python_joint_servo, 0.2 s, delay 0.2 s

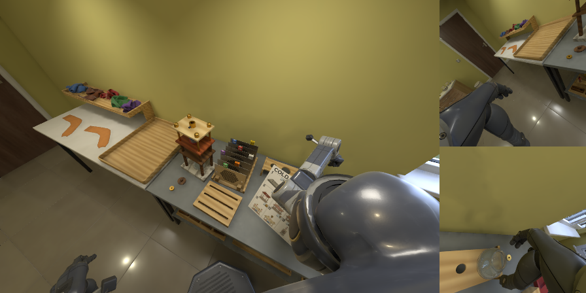R joints 51 42 25 56 -33 -62 20, 290 -748 218, -10 0 -99, 1 -100 0, 67, tips 15 5 124, 24 87 126, 6 88 125, -10 40 66, -22 39 60. L joints 69 -40 -16 134 21 -62 -48, 297 294 255, 12 4 -99, -95 -28 -13, 96, tips 15 12 123, 21 -106 124, 4 -106 125, -13 -107 122, -28 -104 102. Torso joints 757. Base. Head -26 46. Camera 105 -37 860, 63 -30 -72, -44 -90 0
right.servo_j([0.890, 0.727, 0.430, 0.983, -0.582, -1.075, 0.343])
right.gripper.move(0.067)
right.move_thumb(0.015, 0.005, 0.124)
right.move_index(0.024, 0.087, 0.126)
right.move_middle(0.006, 0.088, 0.125)
right.move_ring(-0.010, 0.040, 0.066)
right.move_little(-0.022, 0.039, 0.060)
left.servo_j([1.211, -0.699, -0.282, 2.337, 0.370, -1.089, -0.834])
left.gripper.move(0.096)
left.move_thumb(0.015, 0.012, 0.123)
left.move_index(0.021, -0.106, 0.124)
left.move_middle(0.004, -0.106, 0.125)
left.move_ring(-0.013, -0.107, 0.122)
left.move_little(-0.028, -0.104, 0.102)
torso.move(0.757)
base.move(0.000, 0.000, 0.000)
head.move(-0.450, 0.798)

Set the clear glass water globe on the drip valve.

right.servo_j([0.895, 0.724, 0.427, 0.928, -0.596, -1.025, 0.376])
right.move_little(-0.021, 0.039, 0.059)
